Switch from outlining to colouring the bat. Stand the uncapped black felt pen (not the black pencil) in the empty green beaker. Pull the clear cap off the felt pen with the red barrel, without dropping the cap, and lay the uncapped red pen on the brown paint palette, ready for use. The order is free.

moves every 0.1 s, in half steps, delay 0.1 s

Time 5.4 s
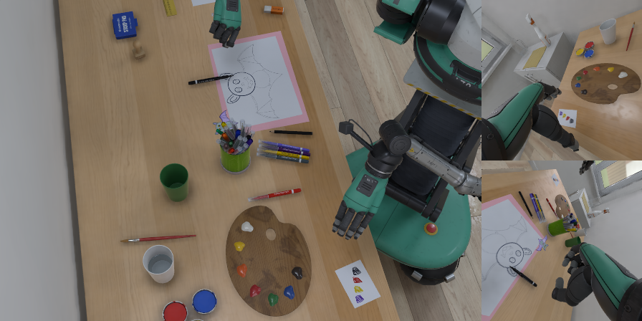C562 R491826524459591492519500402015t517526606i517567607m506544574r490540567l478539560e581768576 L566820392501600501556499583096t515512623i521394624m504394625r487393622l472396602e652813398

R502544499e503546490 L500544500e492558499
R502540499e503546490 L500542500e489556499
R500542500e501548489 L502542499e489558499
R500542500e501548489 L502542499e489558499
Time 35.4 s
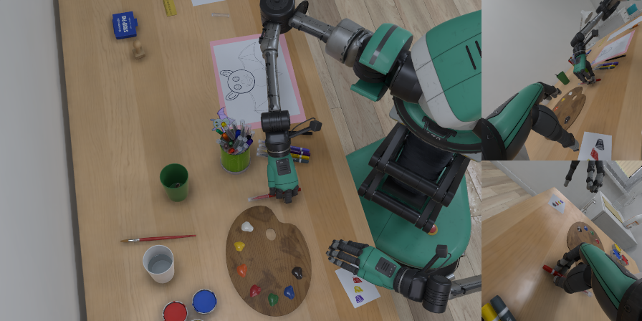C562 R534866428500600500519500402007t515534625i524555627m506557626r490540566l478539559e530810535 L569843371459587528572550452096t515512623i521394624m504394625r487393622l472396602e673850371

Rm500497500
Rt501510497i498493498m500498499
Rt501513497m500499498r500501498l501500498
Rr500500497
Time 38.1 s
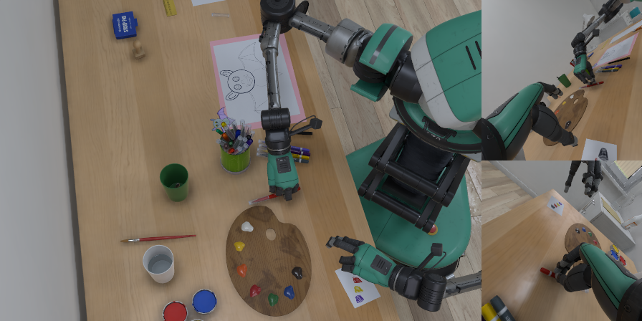C562 R534863428500600500519499402000t515541623i523550625m506553624r490541562l479540556e530809535 L565842374454584531569555453085t515502626i523402626m506402626r490460566l478461559e671853374

R503484500t501507497i499495498m499498499l500501498 L486500511t500501498m500504499r500500501
R500492500t501508497m499497499r500501498 L494500505501500502500t500499500i500502500m501500500
Rt501509497i499494498l500500498 Lt500489501i500505501m500505500r500500499l501500498
Rt502510497m500497499r500501498 Lt500499500i500501500m500501500r500500499l501500500
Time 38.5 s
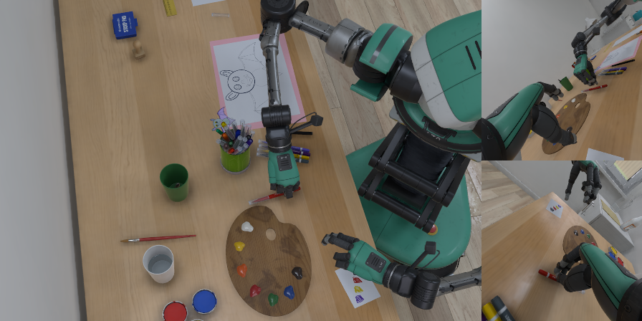C562 R534860428500600500520499402000t515543623i523550625m506552623r490542559l478541554e530809535 L562842376452582532568558454083t515502625i523405626m506403625r490460566l478461560e670853374

Rt501506498i499496498m500499499 Lt500493500i500502500m500505500l501500499
Rt501500500i500504501m500498498r500500498l500501499 Lt500485500i500506500m500508500r500499498l500500498
Rt500484503i499523504m499489484r500499500 Lt501473498i499513500m500514499r500500497
Rt499467504i496542502m499488468r500498503l501500502 Li499512500r500500497l501500497
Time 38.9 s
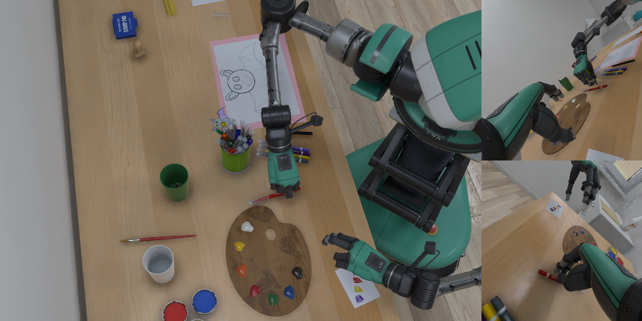C562 R534860428500600500520499402000t515542623i524552626m506551623r490542558l478541552e530809535 L562842376452582532568558454063t515488625i523410626m506411625r490459564l479461558e670853374

Rt498457502i494545499m500494459r500499504l500500503 Lt501487498r500500497
Rt501462498i495531496m501502468r500499504l500499504 Lr500500497l501499498
Ri494517496 Lt500499500r500500497l500500498
Rt501486497r500500502 Lr500500497l500500498
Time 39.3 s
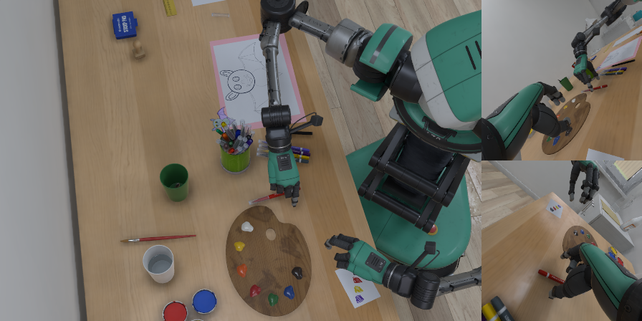C562 R534860428500600500520499402059t515497626i519599626m506543578r490540562l478541556e530809535 L563842376452582532568558454036t516471623i522420626m506420624r490460561l479460555e670853374

Ri497506498m500500498r500500502l500500502 Lt500501500l500500498
Rr500500502 Lr500499497l500499498
Rr500500502 Lt499516501i501499499m500499501r500498505l500501506
Rt500504501i500496501r500500502l501499502 Lt499521501i501494499m500494501r500500508
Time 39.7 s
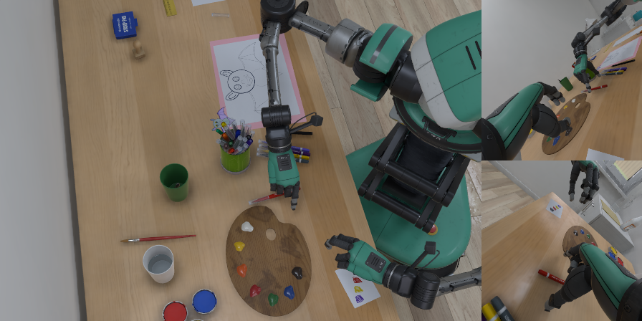C562 R534860428500600500520499402071t515488623i515605624m506543574r490540564l478540558e530809535 L563842376452582532568558454037t516472623i522420626m506420624r490459558l479460553e670853374

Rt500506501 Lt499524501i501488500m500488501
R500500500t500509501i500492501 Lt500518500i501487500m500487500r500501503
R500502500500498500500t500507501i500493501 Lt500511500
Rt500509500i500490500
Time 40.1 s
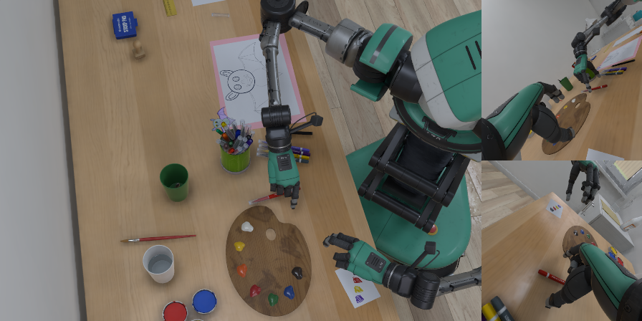C562 R534860428500600500520499402060t515495624i515598625m506543574r490540566l479539560e530809535 L563842376452582532568558454075t515498625i524408626m506408625r490460566l479461559e670853374

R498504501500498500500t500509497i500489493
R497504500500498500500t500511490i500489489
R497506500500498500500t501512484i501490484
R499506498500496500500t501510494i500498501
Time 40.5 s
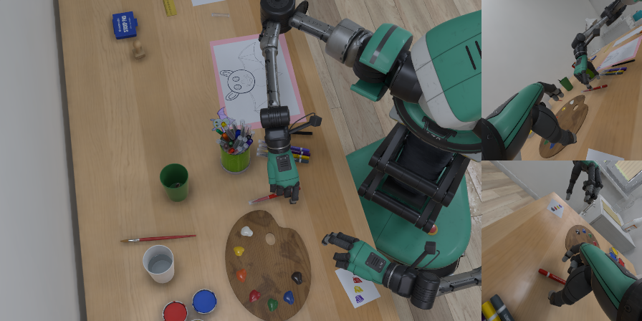C562 R534861427500600500522499402040t515508619i515583617m506543574r490540566l479539560e530809534 L563842376452582532568558454080t515501625i524406625m506406625r490460566l479461559e670853374

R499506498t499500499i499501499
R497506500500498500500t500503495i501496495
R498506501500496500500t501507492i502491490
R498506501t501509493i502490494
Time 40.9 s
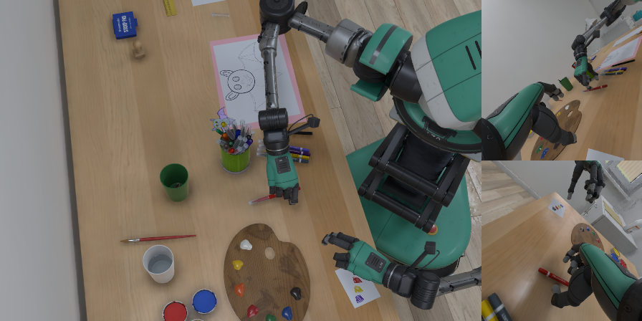C562 R533863427500600500524500403031t516515611i516578611m506543574r490540566l479539560e529809534 L563842375452582532568558454080t515501625i524406625m506406625r490460566l479461559e670853374

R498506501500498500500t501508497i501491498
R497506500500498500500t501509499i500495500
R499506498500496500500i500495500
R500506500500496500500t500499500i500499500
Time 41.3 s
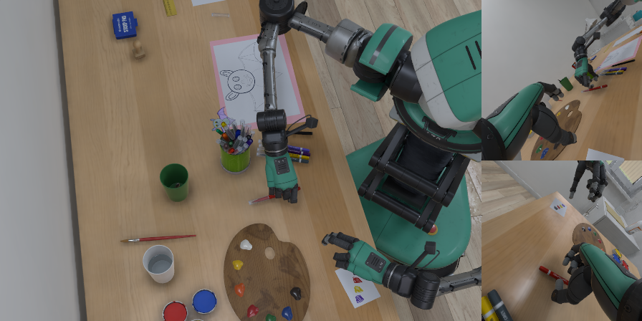C562 R533864427500600500526500403015t517526606i517569608m506543574r490540566l479539560e529809533 L563842376452582532568558454080t515501625i524406625m506406625r490460566l479461559e670853374

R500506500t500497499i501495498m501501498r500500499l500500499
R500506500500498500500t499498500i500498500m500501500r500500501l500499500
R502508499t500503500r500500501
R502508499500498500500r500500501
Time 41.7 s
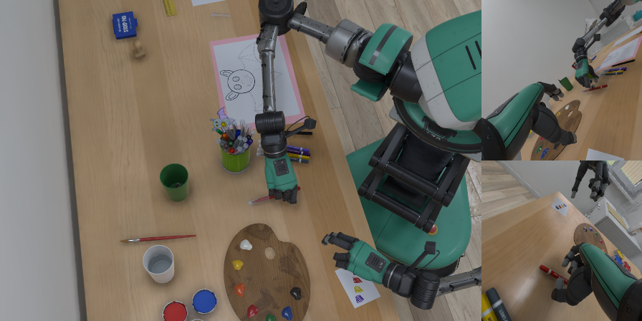C562 R533865427501600500528500404014t517525606i518565607m506544573r490540566l479539559e529809533 L563842376452582532568558454080t515501625i524406625m506406625r490460566l479461559e670853374

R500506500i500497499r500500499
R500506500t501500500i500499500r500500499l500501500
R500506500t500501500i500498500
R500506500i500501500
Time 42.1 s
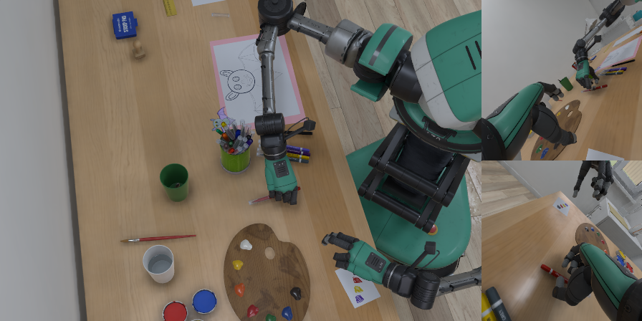C562 R533867427501600500529500404011t518528606i518564607m506544574r490540566l479539560e528809532 L563842376452582532568558454080t515501625i524406625m506406625r490460566l479461559e670853374

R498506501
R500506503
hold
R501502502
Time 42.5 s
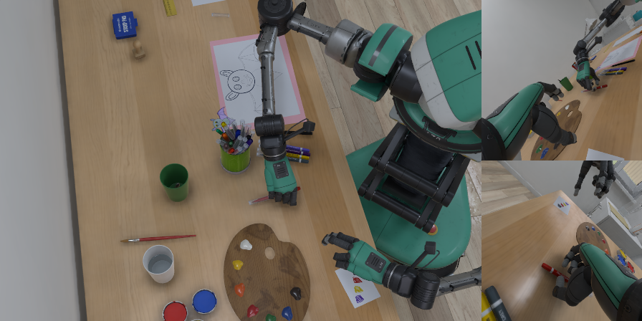C562 R533868427501600500529500404011t517529606i518565607m506544574r490540566l478539560e528809533 L562842375452582532568558454080t515501625i524406625m506406625r490460566l479461559e670853374

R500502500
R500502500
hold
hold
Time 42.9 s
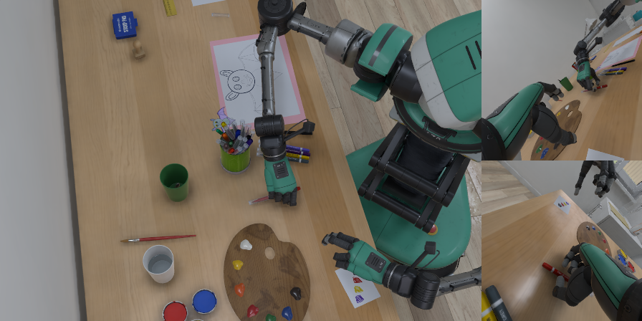C562 R533869427501600500529500404011t517529606i518565607m506544574r490540566l478539560e528809533 L563842376452582532568558454080t515501625i524406625m506406625r490460566l479461559e670853374

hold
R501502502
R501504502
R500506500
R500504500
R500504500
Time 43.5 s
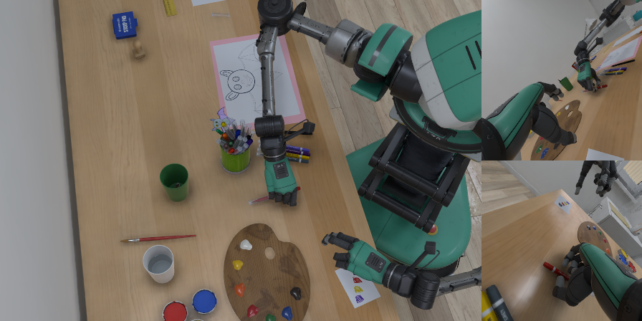C562 R533870427501600500529500404011t517529606i518565607m506544574r490540566l478539560e528809532 L563842376452582532568558454080t515501625i524406625m506406625r490460566l479461559e670853374

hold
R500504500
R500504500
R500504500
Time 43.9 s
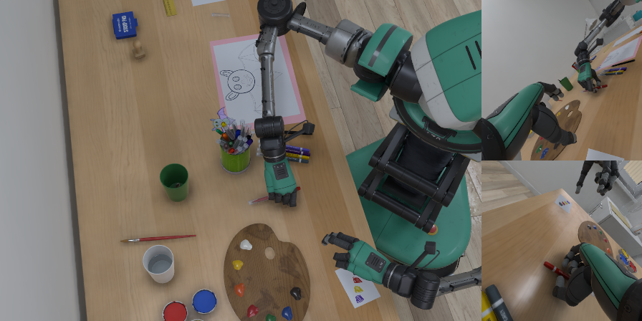C562 R533871427501600500529500404011t517529606i518565607m506544574r490540566l478539560e528809532 L563842376452582532568558454080t515501625i524406625m506406625r490460566l479461559e670853374

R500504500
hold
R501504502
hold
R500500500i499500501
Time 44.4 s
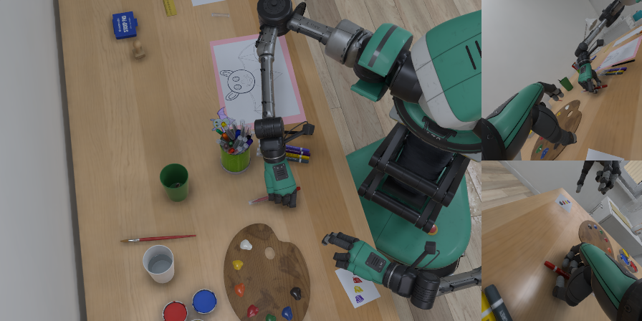C562 R533871427501600500529500404010t517529606i518565607m506544574r490540566l478539560e528809532 L563842376452582532568558454080t515501625i524406625m506406625r490460566l479461559e670853374

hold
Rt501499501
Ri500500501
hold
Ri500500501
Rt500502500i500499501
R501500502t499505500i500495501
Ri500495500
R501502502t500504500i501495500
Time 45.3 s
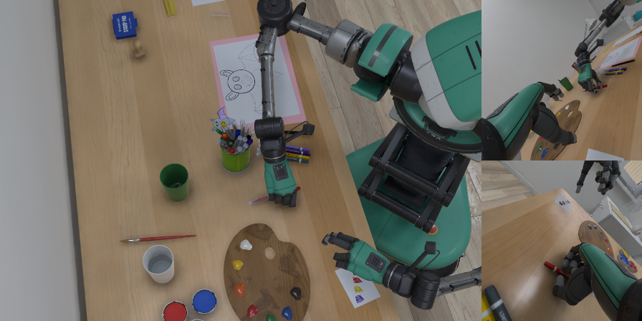C562 R533871427501600500529499404006t517532607i518561608m506544574r490540566l478539560e528809532 L563842375452582532568558454080t515501625i524406625m506406625r490460566l479461559e670853374

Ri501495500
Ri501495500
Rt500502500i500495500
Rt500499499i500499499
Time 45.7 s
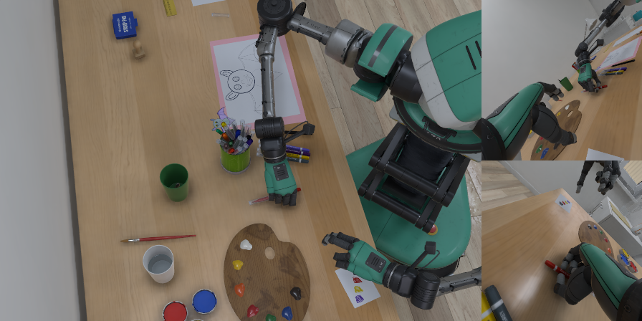C562 R533871427501600500529499404001t517534607i519557608m506544574r490540566l478539560e528809532 L563842376452582532568558454080t515501625i524406625m506406625r490460566l479461559e670853374

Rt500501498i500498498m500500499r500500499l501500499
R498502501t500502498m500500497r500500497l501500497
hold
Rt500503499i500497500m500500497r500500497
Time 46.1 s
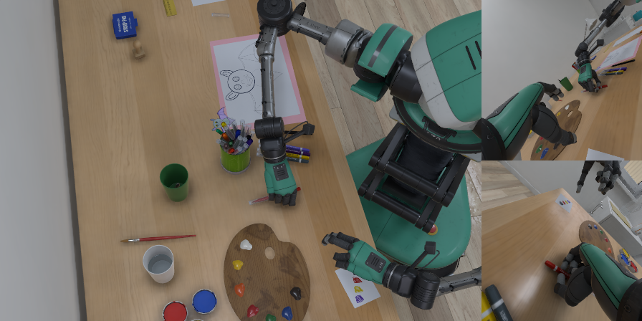C562 R533871427501600500529500404001t517534606i519557607m506544572r490540563l479539557e528810532 L563842376452582532568558454080t515501625i524406625m506406625r490460566l479461559e670853374

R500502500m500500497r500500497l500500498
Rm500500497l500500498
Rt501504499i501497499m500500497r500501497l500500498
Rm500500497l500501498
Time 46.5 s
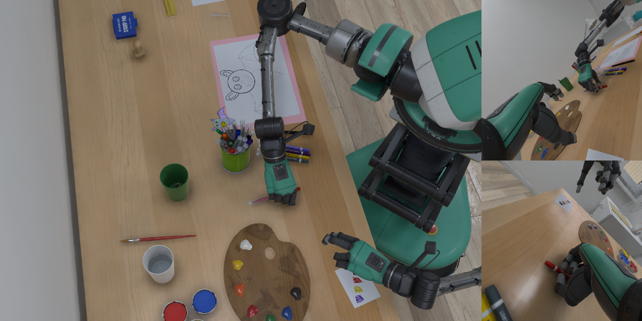C562 R533871427501600500529499404001t517534606i519556607m506544568r490540560l479540555e528809532 L563842376452581532568558454080t515501625i524406625m506406625r490460566l479461559e670853374

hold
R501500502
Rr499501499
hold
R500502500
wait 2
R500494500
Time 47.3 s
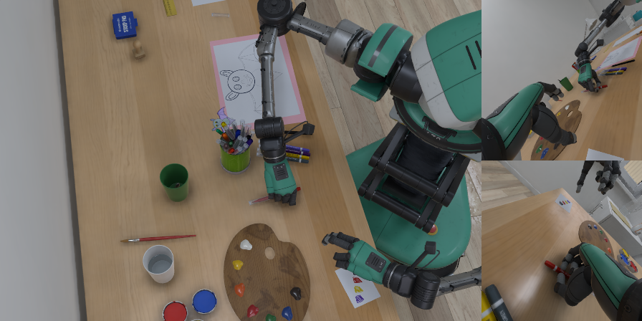C562 R533871427501600500529500404000t518535606i519556607m506544566r490542558l478541554e528809532 L563842376452582532568558454080t515501625i524406625m506406625r490460566l479461559e670853374

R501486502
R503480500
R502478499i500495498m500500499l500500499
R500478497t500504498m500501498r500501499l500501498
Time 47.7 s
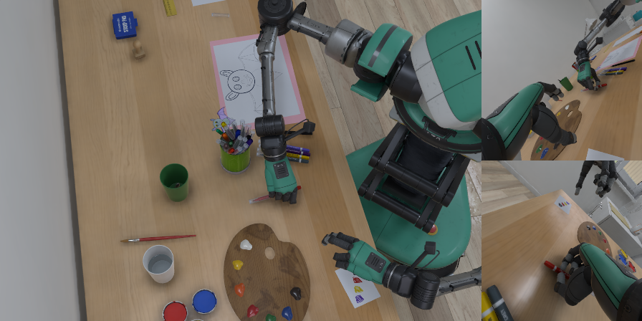C562 R533868427501600500529500404000t518535606i519556608m506544566r490542558l478541553e528809533 L563842376452582532568558454080t515501625i524406625m506406625r490460566l479461559e670853374

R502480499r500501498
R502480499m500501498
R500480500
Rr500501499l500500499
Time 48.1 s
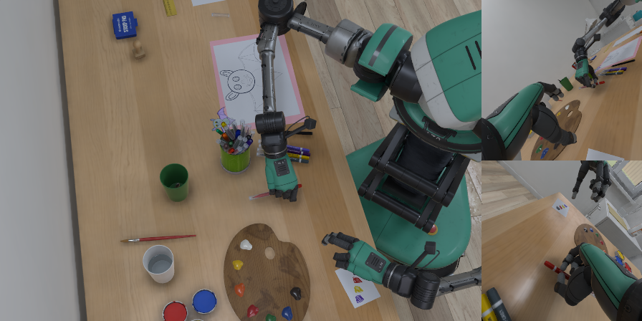C562 R533864427500600500529500404000t518535606i519556608m506545563r490542557l478542552e529809533 L563842376452582532568558454080t515501625i524406625m506406625r490460566l479461559e670853374

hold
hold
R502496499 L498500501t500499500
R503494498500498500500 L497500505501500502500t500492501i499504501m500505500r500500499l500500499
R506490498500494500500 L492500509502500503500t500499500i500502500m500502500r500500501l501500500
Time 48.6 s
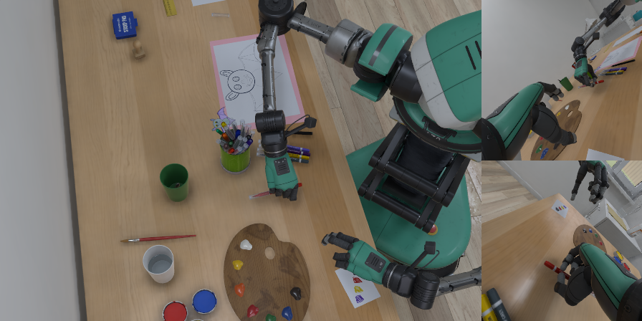C562 R534863427501600500529500404000t518535606i519556608m506545563r490543556l478542551e528809533 L562842376452581532567558455078t515499625i524406626m506406625r490460565l479461559e669854375

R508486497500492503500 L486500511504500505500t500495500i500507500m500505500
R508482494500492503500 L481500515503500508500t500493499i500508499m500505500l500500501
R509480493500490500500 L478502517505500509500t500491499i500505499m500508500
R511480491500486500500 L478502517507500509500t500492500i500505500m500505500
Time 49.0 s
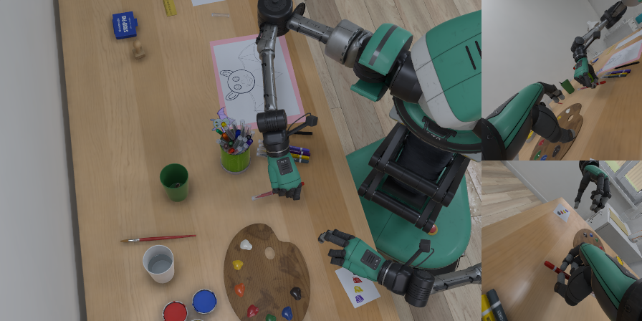C562 R535860426500600500535500406000t518535606i519556608m506545563r490543556l478542551e527809531 L558843379448578535564563456062t515491624i524415625m506413625r490460566l479461560e667855377

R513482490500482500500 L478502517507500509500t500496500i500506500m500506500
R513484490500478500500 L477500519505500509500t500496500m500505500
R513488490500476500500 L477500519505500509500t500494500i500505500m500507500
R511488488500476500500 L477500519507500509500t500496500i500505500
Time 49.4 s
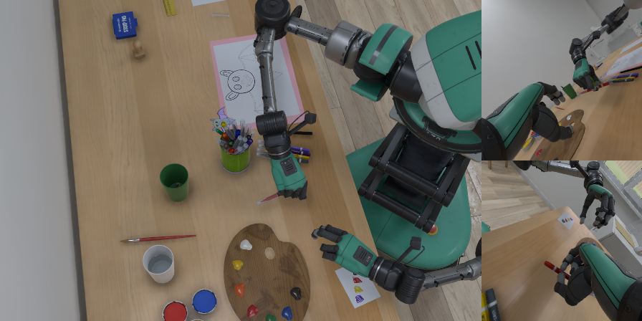C562 R538856424499600499549500413000t518535606i519556608m506545563r490543556l478542551e525808527 L553843383443573538560569459050t515485624i524421625m506420625r490460567l478461560e664858380

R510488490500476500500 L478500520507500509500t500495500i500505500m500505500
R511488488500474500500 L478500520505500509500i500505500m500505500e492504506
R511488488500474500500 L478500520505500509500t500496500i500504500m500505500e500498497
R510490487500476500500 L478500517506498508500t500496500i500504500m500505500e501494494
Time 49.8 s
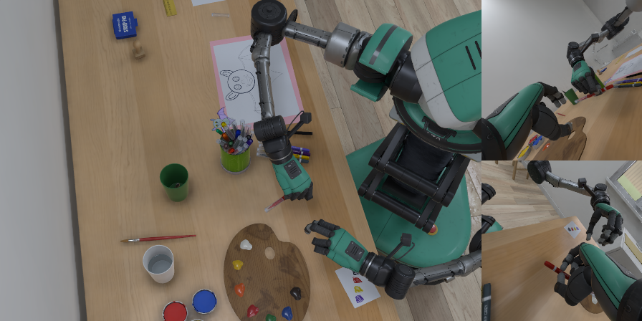C562 R540854421499600500564500423000t518535606i519556608m506545563r490543556l478542551e522807521 L548843387439567541555574462039t515481624i524427625m506427625r490460567l478461560e662859382

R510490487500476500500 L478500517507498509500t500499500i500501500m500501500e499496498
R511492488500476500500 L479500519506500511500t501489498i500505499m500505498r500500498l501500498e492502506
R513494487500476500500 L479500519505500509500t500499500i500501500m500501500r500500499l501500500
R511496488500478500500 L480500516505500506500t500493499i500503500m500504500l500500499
